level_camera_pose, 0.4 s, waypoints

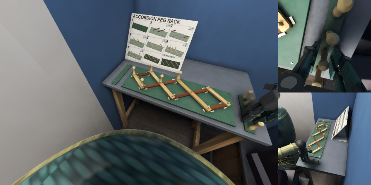R 505 416 199, 0 100 0, 91 0 -42, 32. Base. Camera 435, 0 77 64, 100 0 0
R626604300500600500591500458032 B500500500

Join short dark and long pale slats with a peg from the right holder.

R626604300500600500591500458000
